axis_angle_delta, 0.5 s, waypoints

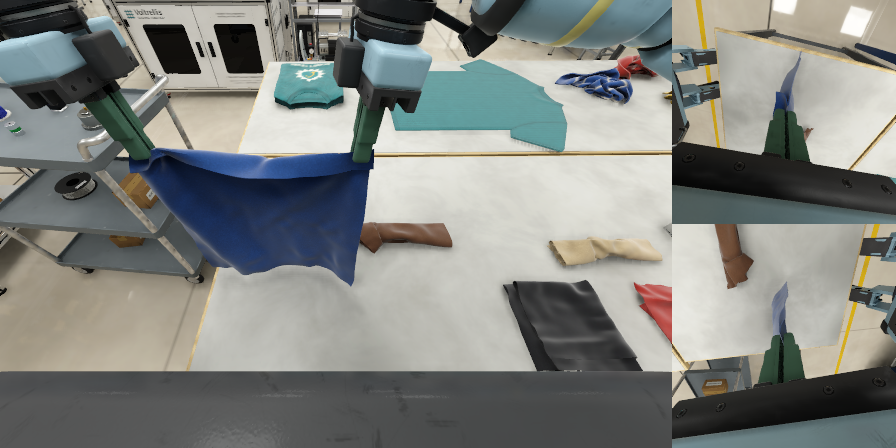R 441 -32 1154, -10 14 -99, -98 -19 7, 3. L 440 245 1160, -10 -14 -99, 100 -2 -10, 2. Base. Head 0 52. Camera 162 0 1359, 62 0 -79, 0 -100 0

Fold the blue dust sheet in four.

right position: -6.2 -6.8 0.7; rotation: 0.01 0.98 0.18 6.4; gripper: 0.0
left position: -6.5 -6.7 0.4; rotation: 0.04 1.00 0.05 6.4; gripper: 0.0
base: 0.0 0.0 0.0
head: -0.1 -0.1
